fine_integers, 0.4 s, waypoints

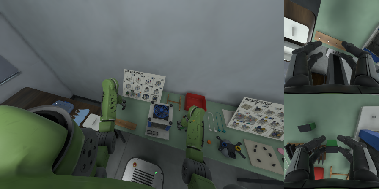R 475 -212 89, 0 0 -100, -12 99 0, 29, tips 18 -22 147, 18 22 147, -18 24 147, -18 -24 147. L 437 322 209, 0 0 -100, 37 -93 0, 51, tips 18 33 147, 18 -33 147, -18 -33 147, -18 33 146. Base. Head 17 52. Camera 106 23 887, 59 18 -79, 30 -96 0
47485,-21156,8871,1826,-31335,44,2881,1831,-2240,14668,1842,2240,14655,-1842,2413,14710,-1842,-2418,14684,43733,32223,20931,-30818,-5989,-11,5062,1831,3347,14678,1842,-3315,14673,-1842,-3295,14670,-1842,3335,14647,0,0,0,2999,9012

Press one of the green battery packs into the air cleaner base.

44276,-20346,11538,1694,-31499,-248,2914,1833,-2221,14646,1842,2207,14706,-1842,1713,14510,-1842,-1718,14484,43696,32233,20947,-30819,-5991,-20,5055,1830,3329,14686,1842,-3308,14679,-1842,-3344,14677,-1842,3375,14657,6,-3,1,2997,9013
